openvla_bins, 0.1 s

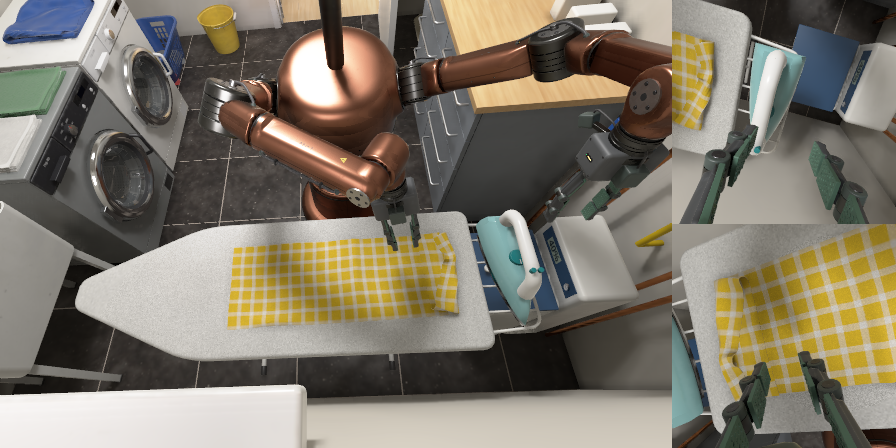R 168 41 803, 29 61 73, -96 20 21, 38. L 478 -26 662, 8 57 82, 100 -6 -5, 65. Camera 1730, -7 -45 -89

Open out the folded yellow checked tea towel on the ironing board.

105 129 129 131 126 130 77 123 129 131 128 131 134 119
